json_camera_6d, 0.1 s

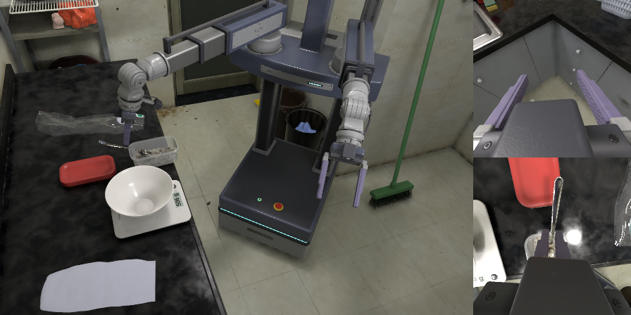R -357 -58 1185, -27 71 65, -12 -69 71, 9. L 255 103 925, -24 95 -18, -97 -21 14, 80. Camera 901, 5 -72 -69
{"right": {"position": [-0.357, -0.058, 1.185], "rotation": [-0.956, -0.108, -0.273, -0.125, -0.693, 0.710], "gripper": 0.009}, "left": {"position": [0.255, 0.103, 0.925], "rotation": [-0.098, -0.209, -0.973, -0.966, -0.215, 0.144], "gripper": 0.080}}

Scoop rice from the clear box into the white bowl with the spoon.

{"right": {"position": [-0.378, -0.057, 1.185], "rotation": [-0.968, -0.083, -0.238, -0.116, -0.691, 0.714], "gripper": 0.034}, "left": {"position": [0.256, 0.103, 0.925], "rotation": [-0.098, -0.208, -0.973, -0.966, -0.214, 0.143], "gripper": 0.080}}
